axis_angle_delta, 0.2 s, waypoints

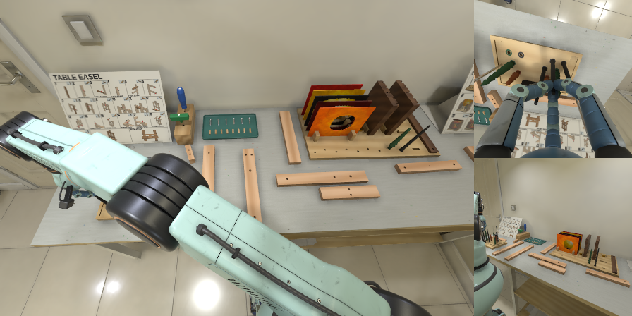R 274 636 179, 0 0 -100, 23 97 0, 1, tips 0 -8 145, 7 4 146, -7 4 146. Base. Camera 40 213 742, 54 3 -84, 5 -100 0

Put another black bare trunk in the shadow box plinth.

position: 0.0 0.0 -0.3; gripper: 0.4; thumb: 0.0 1.2 -0.7; index: -1.9 -0.9 -1.3; middle: 1.9 -1.1 -1.3
base: 0.0 0.0 0.0
